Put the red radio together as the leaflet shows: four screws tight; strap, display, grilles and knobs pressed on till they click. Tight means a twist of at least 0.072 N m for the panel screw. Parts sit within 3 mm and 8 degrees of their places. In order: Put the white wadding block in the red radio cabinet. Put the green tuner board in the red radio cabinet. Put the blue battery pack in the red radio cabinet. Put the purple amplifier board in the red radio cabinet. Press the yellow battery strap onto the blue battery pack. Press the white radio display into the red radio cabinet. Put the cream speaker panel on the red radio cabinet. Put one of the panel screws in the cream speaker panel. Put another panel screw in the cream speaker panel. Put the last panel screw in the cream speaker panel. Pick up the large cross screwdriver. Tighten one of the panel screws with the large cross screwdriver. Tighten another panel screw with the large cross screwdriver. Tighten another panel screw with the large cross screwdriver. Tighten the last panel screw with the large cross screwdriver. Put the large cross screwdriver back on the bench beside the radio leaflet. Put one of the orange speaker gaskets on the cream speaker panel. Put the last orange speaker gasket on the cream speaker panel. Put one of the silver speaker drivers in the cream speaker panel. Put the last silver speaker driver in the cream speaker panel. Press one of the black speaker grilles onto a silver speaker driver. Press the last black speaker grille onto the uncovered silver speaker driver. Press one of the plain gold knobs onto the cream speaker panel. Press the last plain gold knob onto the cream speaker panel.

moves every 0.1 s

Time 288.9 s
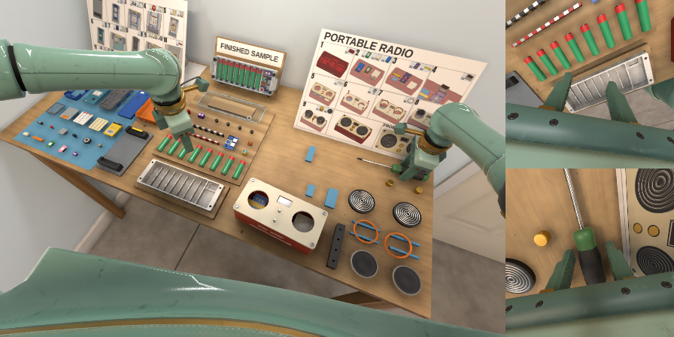C558 R617660345501600498538502593046e597573283 L456628352500600501548501412051e401548312

R501499499
R501493499
R501484500
R500478500
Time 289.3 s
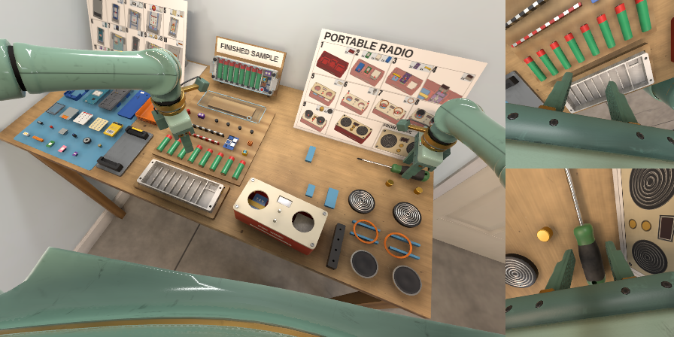C558 R618655345501600498538501593046e601572281 L456628352500600501548501412051e401548312

R500477499
R500482499
hold
hold
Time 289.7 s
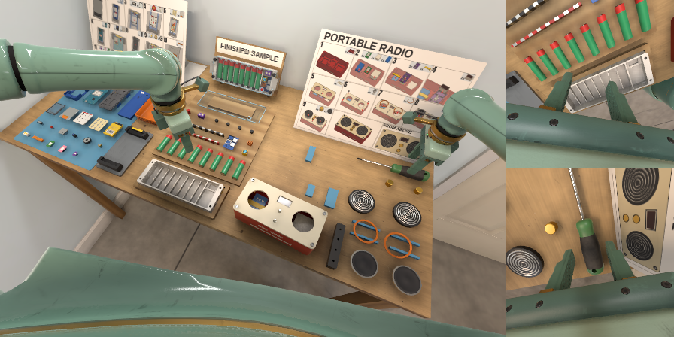C558 R618650345501600498538501593046e607570278 L456628352500600501548501412051e401548312

hold
R499499499
hold
hold
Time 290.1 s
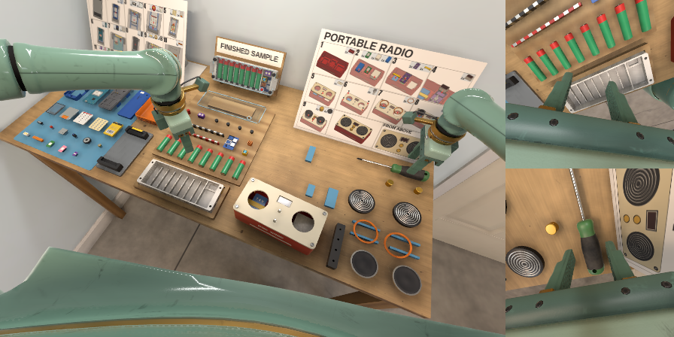C558 R618650344501600498538502593046e607570278 L456628352500600501548501412051e401548312

R490499489500502500530e514497489
R479499477500505500500
R472499466500506500500
R467499461500507500500
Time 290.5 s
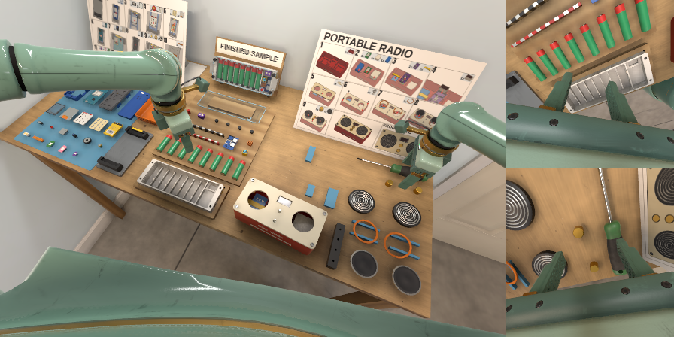C558 R608650334501600499544501590076e616569270 L456628352500600501548501412051e401548312

R464499459499508500500
R463500459499508501500
R463500458499508501500
R463500458499507501500
